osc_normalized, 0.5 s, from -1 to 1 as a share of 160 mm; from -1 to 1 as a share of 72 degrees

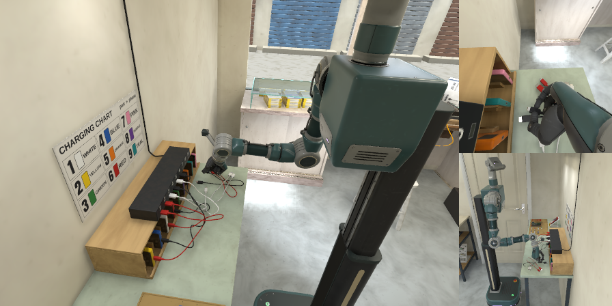R 475 -294 47, 57 16 -81, -35 -85 -41, 2, tips 18 34 106, 19 58 108, 6 44 65, -10 43 58, -21 41 52. Base. Camera 286 590 731, 8 -84 -54, -99 -12 3

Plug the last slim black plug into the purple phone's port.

[-0.007, 0.246, 0.080, 0.417, -0.055, 0.058, 1.00, 0.001, 0.022, -0.012, -0.002, -0.013, -0.002, 0.000, 0.008, -0.014, -0.005, 0.000, -0.007, 0.003, 0.006, -0.004, 0.000, 0.000, 0.000]
